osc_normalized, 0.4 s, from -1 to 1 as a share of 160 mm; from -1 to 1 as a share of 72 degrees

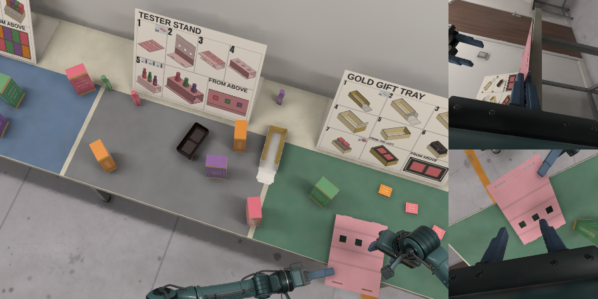R 487 -88 151, -4 11 -99, 6 99 11, 56. L 405 4 10, 60 -80 1, 3 0 -100, 1. Base. Camera 140 222 1445, 31 15 -94, 43 -90 0

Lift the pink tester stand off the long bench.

[0.043, -0.191, 0.212, 0.138, 0.162, -0.426, 0.20, 0.016, -0.004, 0.110, 0.009, -0.035, -0.006, 1.00, 0.000, 0.000, 0.000]
